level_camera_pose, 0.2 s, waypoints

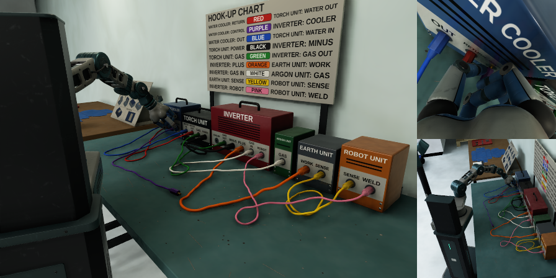R -188 331 1347, 55 77 32, 51 -1 -86, 11, tips 0 -12 156, -12 0 129, 0 19 158, 24 0 97. Base. Camera 391, -1 28 96, 100 2 0
R453583587555577532551499414011t500500500i500500500m500500500r500500500 B500500500

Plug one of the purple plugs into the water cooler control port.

R454582587555577532551499414000t500507496i499500499m500489494r500500502
